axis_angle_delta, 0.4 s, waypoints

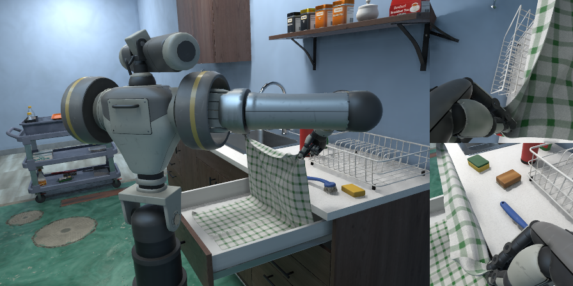R 437 -365 1080, -29 55 -78, 93 -4 -37, 0, tips 12 30 105, 20 39 104, 6 39 106, -8 36 47, -18 35 43. L 717 -83 1082, 53 -22 -82, -8 95 -31, 0, tips 13 -40 104, 20 -38 104, 5 -42 107, -9 -36 47, -18 -35 43. Camera -672 -493 1425, 90 37 -25, 36 -93 -6

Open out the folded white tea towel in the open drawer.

right position: -0.7 0.9 1.7; rotation: -0.11 0.62 -0.78 4.5; thumb: 0.4 2.7 -1.2; index: -0.5 -1.2 -0.5; middle: -0.2 -1.2 -0.8; ring: 0.0 0.0 0.0; little: 0.0 0.0 0.0
left position: -0.6 0.9 1.7; rotation: -0.18 0.98 0.00 2.1; thumb: 0.3 -2.4 -1.2; index: -0.4 0.8 -0.4; middle: -0.2 1.5 -0.9; ring: 0.0 0.0 0.0; little: 0.0 0.0 0.0
